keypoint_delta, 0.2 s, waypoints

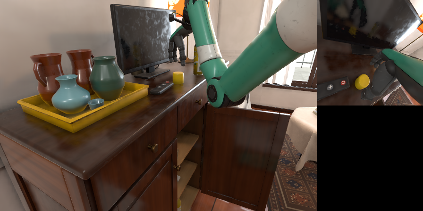R 86 149 908, 0 100 0, -32 0 95, 100, tips 21 -2 153, 30 118 155, 6 118 155. Camera 1312, -2 39 92, 100 4 0

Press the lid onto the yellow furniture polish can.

R503526501496500510503500489t500505500i500492500m500491500
